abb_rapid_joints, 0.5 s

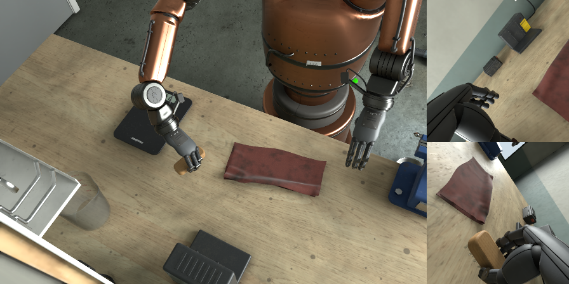R joints 18 81 32 41 -15 49 -87, 661 -113 59, 12 1 -99, 26 97 4, 31, tips 13 17 104, 17 61 105, 3 61 105, -11 60 102. L joints -16 38 -40 123 -25 -22 19, 495 268 146, 7 0 -100, -99 -11 -7, 81, tips 13 8 104, 18 -86 105, 3 -87 105, -11 -87 103. Torso joints 266. Camera 1027 291 999, -40 -34 -85, -48 87 -12
T_ROB_R: MoveAbsJ [18.2,81.4,31.6,41.4,-14.8,49.2,-86.9], vmax, fine, tool0;
T_ROB_R: g_MoveTo 30.8;
T_ROB_R: Set_thumb [13.4,17.3,104.4];
T_ROB_R: Set_index [17.0,60.9,105.4];
T_ROB_R: Set_middle [2.8,60.6,105.2];
T_ROB_R: Set_ring [-10.5,60.1,102.3];
T_ROB_L: MoveAbsJ [-16.5,37.7,-39.6,123.0,-25.1,-22.5,19.3], vmax, fine, tool0;
T_ROB_L: g_MoveTo 80.6;
T_ROB_L: Set_thumb [12.6,7.9,103.8];
T_ROB_L: Set_index [18.1,-86.1,105.2];
T_ROB_L: Set_middle [3.2,-86.8,105.0];
T_ROB_L: Set_ring [-10.8,-87.1,102.6];
Set_torso [265.9];

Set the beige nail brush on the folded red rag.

T_ROB_R: MoveAbsJ [8.1,67.2,15.7,76.6,-12.3,11.8,-55.3], vmax, fine, tool0;
T_ROB_R: g_MoveTo 15.8;
T_ROB_R: Set_thumb [12.5,36.3,99.4];
T_ROB_R: Set_index [16.8,49.6,103.0];
T_ROB_R: Set_middle [3.1,55.1,103.8];
T_ROB_R: Set_ring [-10.2,57.1,101.6];
T_ROB_L: Set_thumb [12.7,8.4,103.9];
T_ROB_L: Set_index [18.0,-86.1,105.3];
T_ROB_L: Set_middle [3.2,-87.0,105.0];
T_ROB_L: Set_ring [-10.7,-87.3,102.6];
